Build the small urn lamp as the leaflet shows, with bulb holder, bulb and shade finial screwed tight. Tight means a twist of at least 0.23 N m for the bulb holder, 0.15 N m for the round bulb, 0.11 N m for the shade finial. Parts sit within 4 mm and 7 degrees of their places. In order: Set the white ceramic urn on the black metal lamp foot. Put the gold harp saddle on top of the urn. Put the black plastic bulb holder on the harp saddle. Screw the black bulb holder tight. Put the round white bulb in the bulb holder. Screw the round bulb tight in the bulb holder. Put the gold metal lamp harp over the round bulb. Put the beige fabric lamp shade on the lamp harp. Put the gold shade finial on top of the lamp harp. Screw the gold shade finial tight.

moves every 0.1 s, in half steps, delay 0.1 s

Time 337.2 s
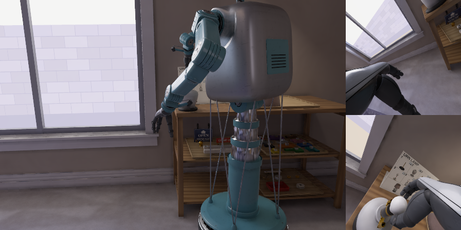C513 R520526683499600500518500598057t515511624i524582625m507583626e580461688 L484588553500600500564500423096t515512623i521394624m504394625e527500481

R500500498500480500500t500504500i500496500m500495500
Rt500505500i500495500
Ri500495500m500495500
Rt500504500i500495500m500494500
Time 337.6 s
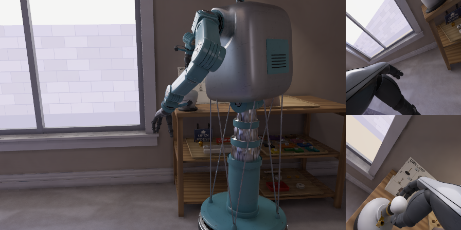C513 R520526683499600500506500600049t515514624i524578625m507579626e582460689 L485588553500600500564500423096t515512623i521394624m504394625e527500481

Rt500504500i500495500m500494500
Rt500504500i500495500m500494500
Rt500499500i500495500m500494500
Ri500495500m500494500
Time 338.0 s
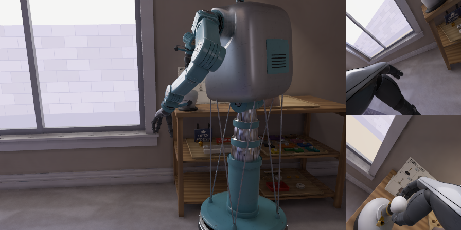C513 R520526683499600500506500600041t515517625i524573625m507572626e582460689 L485588553500600500564500423096t515512623i521394624m504394625e527500481

R500500502500504500500t500504499i500499499m500498499
R500502500500514500500t501513498i499497499m500497498
R500502498500528500500t501521496i499494498m499494497
R498502500500546500500t502522496i499492499m499492497e471508480
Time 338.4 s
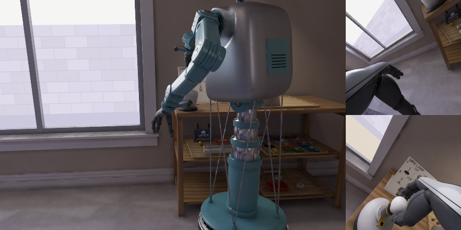C513 R520527683499600500513500599038t515517624i524571625m507570625e580462688 L485588553500600500564500423096t515512623i521394624m504394625e527500481

R500500502500554500500i499490498m499490497e467508476
R500498502500546500500t506520496m500490497e473504479
R498498502500530500500e482498484
R498498502500514500500t510519496i498491498
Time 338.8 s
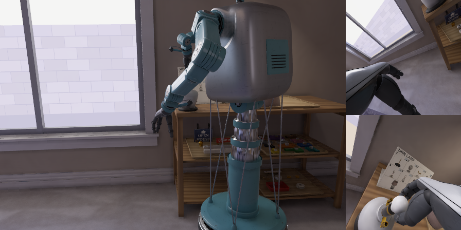C513 R520527683500600500544500590034t510520624i524570625m506569625e575463683 L484588553500600500564500423096t515512623i521394624m504394625e527500481

hold
hold
Rt509516497i498492498m500493497
Rt503507499i499497499m500497499
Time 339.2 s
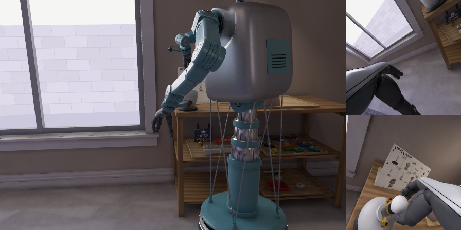C513 R520527683500600500547500588034t511520624i524570625m506568625e574462683 L485588553500600500564500423096t515512623i521394624m504394625e527500481

Rt498500500i501500500m500501500
Rt498499500i500501500m500502500
Rt499499500i500502500m500503500
Rt500499500i500503500m500503500
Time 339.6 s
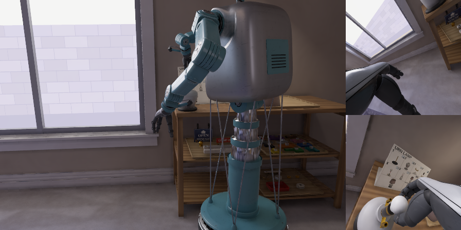C513 R520527683500600500547500588038t510517624i524571625m506569625e574462683 L484588553500600500564500423096t515512623i521394624m504394625e527500481

Rt501497500i500505500m500505500
Rt503491500i500511500m500512500
Rt505488500i500512500m500513500
Rt504492500m500510500
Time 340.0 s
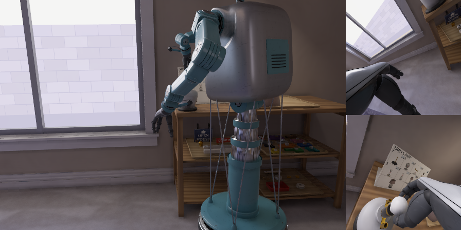C513 R520527683500600500547500588053t511511624i524579625m506579625e574462683 L485588553500600500564500423096t515512623i521394624m504394625e527500481

Rt503499500
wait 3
Ri499500500
hold
R502498500
R502488500
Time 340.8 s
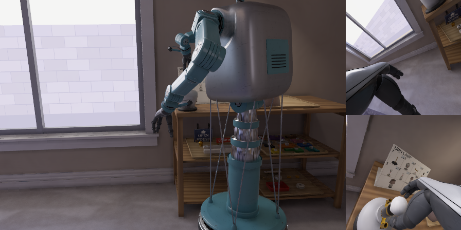C513 R520527683500600500547500588063t515507624i524585625m506586625e575462683 L485588553500600500564500423096t515512623i521394624m504394625e527500481

R500474500e500474498
R500452500e501452494
R500436500e505440491
R500438502e505440489
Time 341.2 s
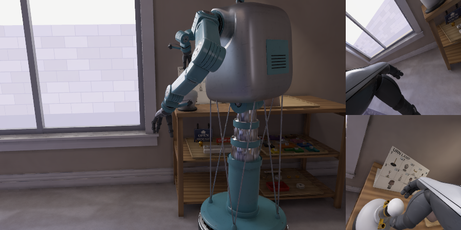C513 R520519683499600500547500588063t515507624i523585625m506586625e575454682 L484588554500600500564500423096t515512623i521394624m504394625e527500481

R502456500e501458490
R500474500
hold
hold
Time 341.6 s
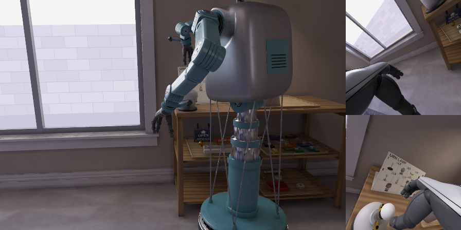C513 R520511683500600500547500588063t515507624i523585625m506586625e576448681 L484588553500600500564500423096t515512623i521394624m504394625e527500481

hold
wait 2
B500499497
B498492486
B496482469
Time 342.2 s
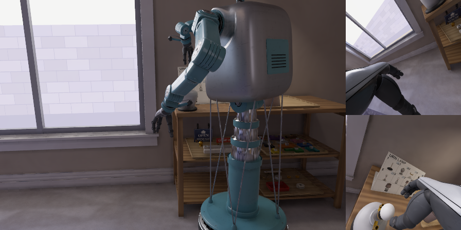C513 R521511684500600500548500588063t515507624i523585625m506586625e579448682 L485589554500600500563500423096t515512623i521394624m504394625e527500483

B493473452
B491467442
B490466439
R500500498502500500500 B491469444
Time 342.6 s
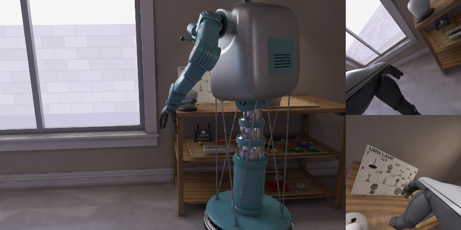C513 R550511698500600500560500580063t515507624i523585625m506586625e609448687 L494588575500600500551500414096t515512623i521394624m504394625e525500499

B493475454
B496484470
B498494488
hold
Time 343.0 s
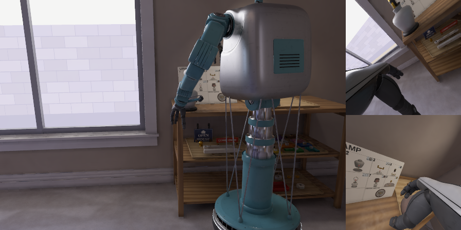C513 R574511705499600501570500572063t515508624i523585625m506586625e627448688 L504588590500600499540500408096t515512623i521394624m504394625e525500509

hold
hold
hold
hold
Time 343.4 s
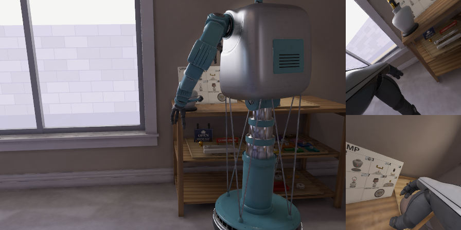C513 R573511705500600501569499572063t515508624i523585625m506586625e626448688 L503588589500600500541500409096t515512623i521394624m504394625e525500508

hold
R506482501
R517464506498496500500t500502500i500499500e518470500
R547462520498488500500t500506500i500497500m500498500e556458509
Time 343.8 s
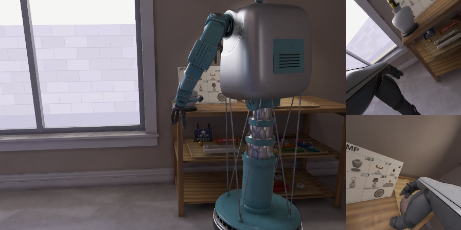C513 R574509705500600501569499572063t515508624i523585625m506586625e628445688 L503588589500600500541500409096t515512623i521394624m504394625e525500508

R579472536500480500500t500503500e591456517
R601492551500476500500t500504500e616472521
R610510558500474500500t500509500i500495500m500495500e626492520
R614526556500472498500t500502500i500497500m500496500e631510515
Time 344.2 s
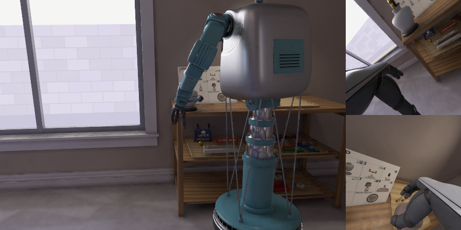C513 R591505713500600501558500581056t515512624i523583625m506584625e650439692 L504588590500600500541500409096t515512623i521394624m504394625e525500508

R614534552500472498500t500505500i500497500e630518505
R611540550500474500500t500498500m500499500e626526496
R607546549500474500500e621530486
R605556547500472500500e614540479
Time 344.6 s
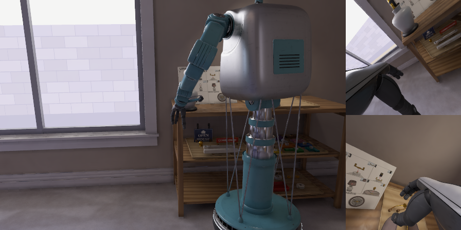C513 R614512724500600500541500591049t515516624i523579625m506580625e677444691 L504588590500600500541500409096t515512623i521394624m504394625e525500508

R601562545500472500500e612556474
R597570546500472500500e599568471
R590576545500474500500e584568465
R580582538502476500500e566562467
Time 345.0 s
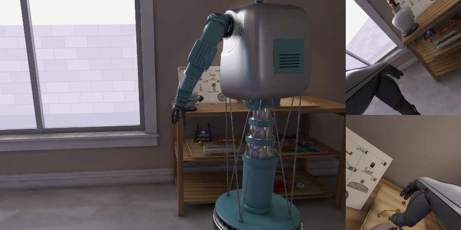C513 R635526734500600500521500598050t515515624i523579625m506580625e698457685 L504588589500600500541500409096t515512623i521394624m504394625e525500509

R565582532502480500500
R541566519500486500500
R519546508
R506526501e500518500
